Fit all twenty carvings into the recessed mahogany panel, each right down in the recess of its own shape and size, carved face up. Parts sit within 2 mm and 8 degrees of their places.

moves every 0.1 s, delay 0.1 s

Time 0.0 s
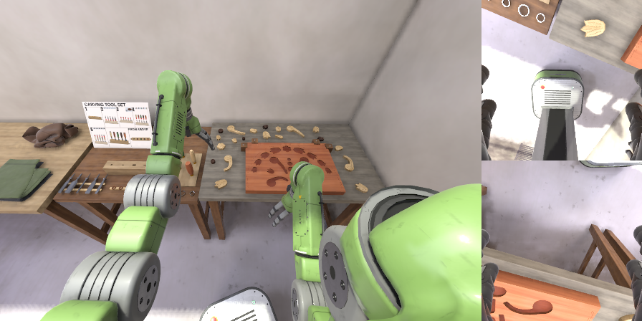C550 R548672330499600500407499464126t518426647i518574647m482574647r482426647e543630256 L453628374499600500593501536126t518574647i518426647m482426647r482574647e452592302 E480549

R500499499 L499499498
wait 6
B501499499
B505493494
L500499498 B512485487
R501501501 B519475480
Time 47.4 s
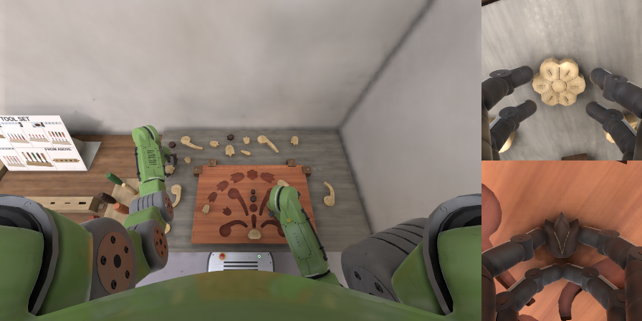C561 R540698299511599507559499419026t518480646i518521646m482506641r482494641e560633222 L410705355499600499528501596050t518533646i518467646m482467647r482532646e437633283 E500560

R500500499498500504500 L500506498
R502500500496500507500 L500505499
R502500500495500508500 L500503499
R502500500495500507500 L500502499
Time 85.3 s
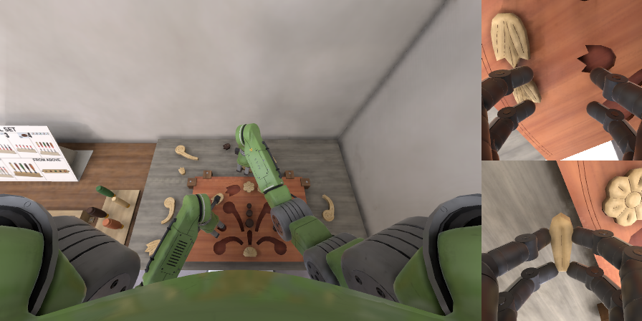C561 R506691351499600500463499407015t518484646i518516645m482512645r482489645e537633279 L469693285499600501586501448050t519533646i518466646m482466646r482533646e438631215 E500560

B451482500
B462486500
R499502505 B476491500
hold
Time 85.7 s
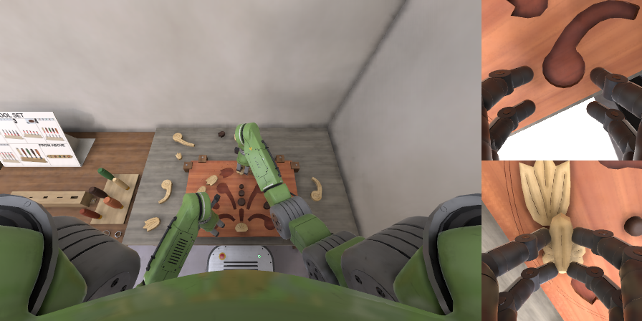C561 R505691353499600500463499407015t518484646i518516645m482512645r482489645e535633283 L469693287499600502586501448050t519533646i518466646m482466646r482533646e438632218 E500560

hold
hold
hold
hold
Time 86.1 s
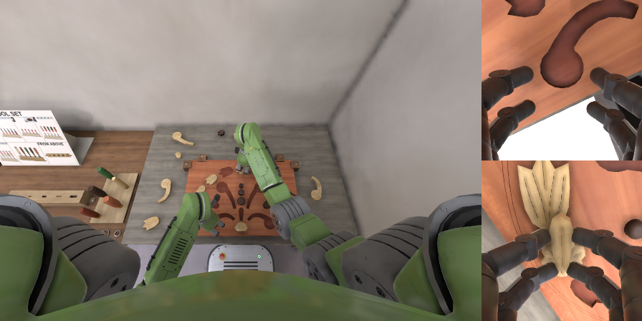C561 R506692351499600499463499407015t518484646i518516645m482512645r482489645e537633279 L470693285500600501586501448050t519533646i518466646m482466646r482533646e439632214 E500560

R502498496500500500500
hold
hold
R500500501
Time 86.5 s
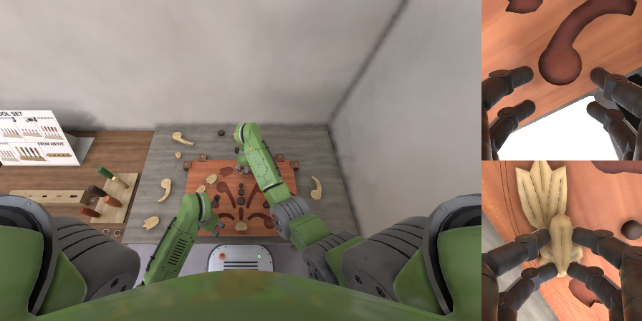C561 R506692352499600499463499407015t518484646i518516645m482512644r482489645e536633281 L469693286500600501586501448050t519533646i518466646m482466646r482533646e438632216 E500560

hold
R500500500
R500499497500498500500 L499499501500499500500
R500498493500495500500 L497499504500497500500
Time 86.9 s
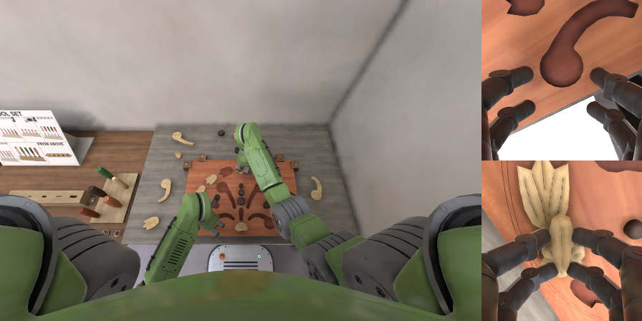C561 R506692351499600499464498407015t518484646i518516645m482512645r482489645e537632280 L469693286500600501586501449050t519533646i518466646m482466646r482533646e439632215 E500560

R500499485500487500500 L490499513500492500500
R499501475500476500500 L480499526500486500500
R497501465500464500500 L469499539500479500500
R496500457499456500500 L460500547500474501500
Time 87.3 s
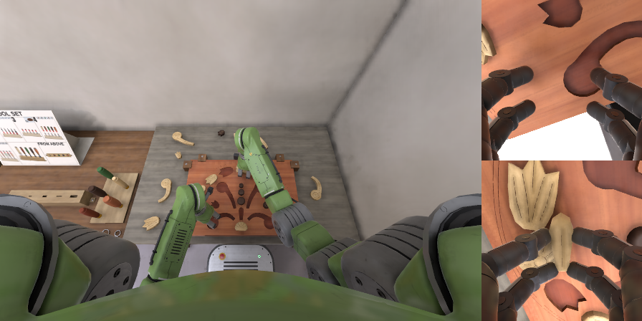C561 R505692342499600499496499400015t518484646i518516645m482512645r482489645e539635273 L461693296500600500594500466050t519533646i518466646m482466646r482533646e448634221 E500560

R496500453498452500500 L454501549500471501500
R496500453497450501500 L451501548500471501500
R495500453496450502500 L449500545501471501500
R495500452495450502500 L447500543501470502500
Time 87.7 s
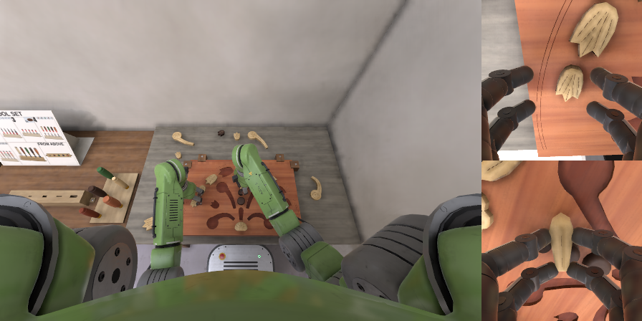C561 R503692322500600496562497422015t518484646i518516645m482512645r482489645e544636259 L441694316501600500600499507050t519533646i518466646m482466646r482533646e453638241 E500560

R495500452494450503500 L446504539500470502500
R495501454494452504500 L445508535500471502500
R495502460495458504500 L450512529501475501500
R496503468496467504500 L458515523501480501500
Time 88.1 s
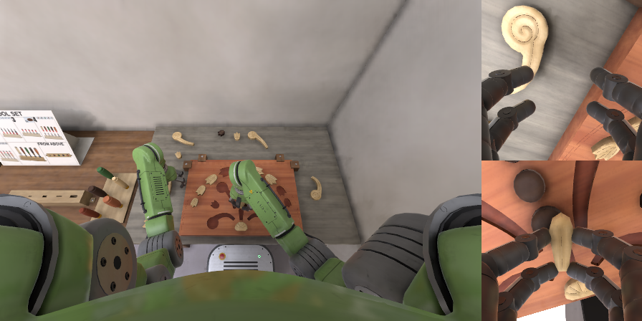C561 R501692303501599489598497479015t518484646i518516645m482512644r482489645e549634249 L418697331500600499589500546050t519533646i518466646m482466646r482533646e446638260 E500560

R498503478497478503500 L471513516501486501500
R500502487498488502500 L484508509501492501500
R500500494499495501500 L495503504
R501500498499498500500 L500501500
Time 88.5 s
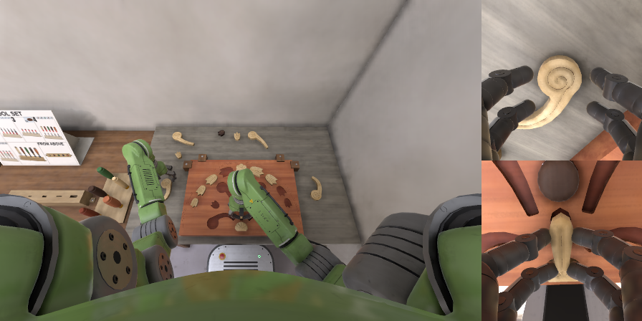C561 R501693297501599487600499501015t518484646i518516645m482512644r482489645e551634246 L410702336500600499581500558050t519533646i518466646m482466646r482533646e442638266 E500560

R501500499
L501499499500500501500
hold
hold
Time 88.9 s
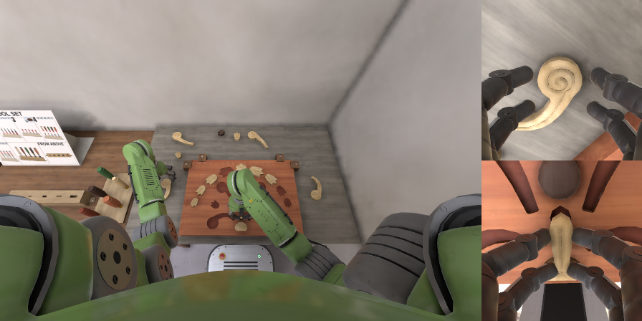C561 R501693297501599486600499502015t518484646i518516645m482512644r482489645e551634247 L410701336499600499582501558050t519533646i518466646m482466646r482533646e442638266 E500560

R500504499 L500501499
R500511498501501501500 L500503499
R500512498 L500505499
R501506500 L500506499501499501500
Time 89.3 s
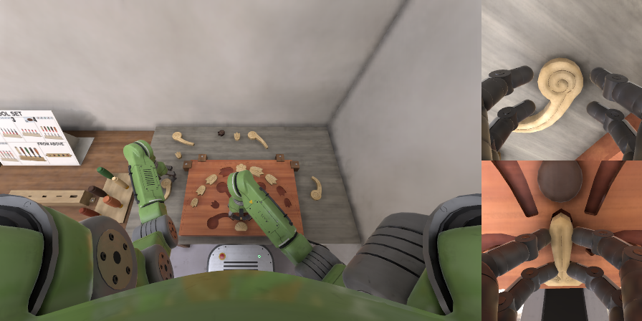C561 R500696297500599487600500501015t518484646i518516645m482512644r482489645e551635246 L409703336499600499582501558050t519533646i518466646m482466646r482533646e442638266 E500560

R501501502 L500507498
R501500502 L500507498
R500501501502500500500 L500506499
R500502499506500500500m500482491 L500505499
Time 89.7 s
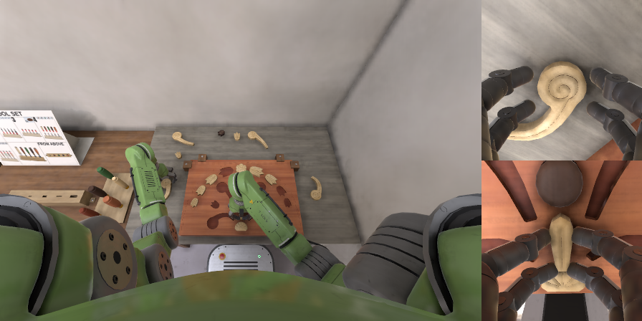C561 R501697297500599487600500501015t518485646i518516645m482512644r482489645e551635247 L409706336498600500581501559050t519533646i518466646m482466646r482533646e442639266 E500560

R500503498509500500500 L501504499
R500504498509500500500 L500503500
R500503498507500500500 L500502500
R501502498505500500500
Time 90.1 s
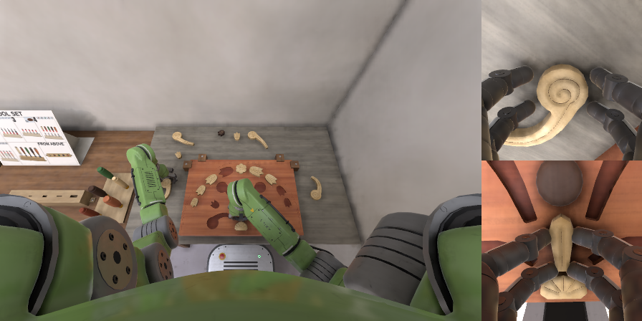C561 R500698297501600499600499501015t518485645i518516645m482512644r482489645e555636243 L409708336498600500581501559050t519533646i518466646m482466646r482533646e442639267 E500560

R501501498
hold
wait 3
L501498498
hold
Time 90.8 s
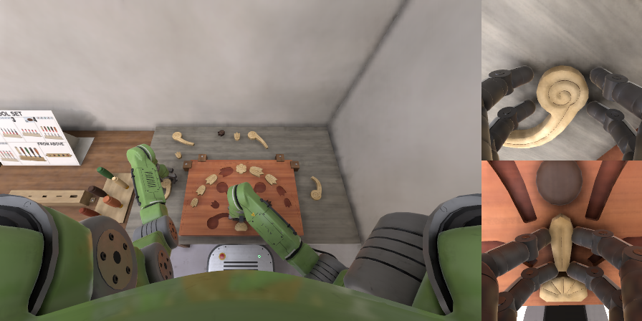C561 R501699297501600501600499501015t518485646i518516645m482512644r482489645e556636242 L409708336498600500581501559050t519533646i518466646m482466646r482533646e442639266 E500560

hold
Rt500514494i500480492r500517492
Rt500507498i500490497m500491497r500508497 Lt500495500i500506500m500506500r500494500
Rt500499500i500500501m500500501r500500501 L501500500t500489500i500511500m500512500r500489500
R501500499i500501500m500501500r500499500 Lt500489500i500511500m500512500r500488500
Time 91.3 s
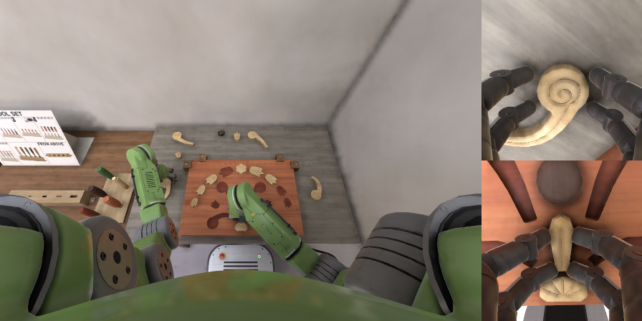C561 R501699296501600501600499501017t518484646i518516646m482512645r482488645e556636242 L409708336498600500581501559041t519528646i518471646m482471646r482529646e442639266 E500560

R501500499t500499500i500502500m500501500r500499500 Lt500499500i500503500m500503500r500497500
R501499499t500499499i500502499m500502499r500498499 L501498499t500494498i500510497m500511497r500490497
R501498499t500497500i500503500m500503500r500497500 L501497499500500499500t500488496i500519494m500520493r500481493
R501495500t500490500i500510500m500512500r500488500 L501493499t500484494i500523492m500525491r500476491
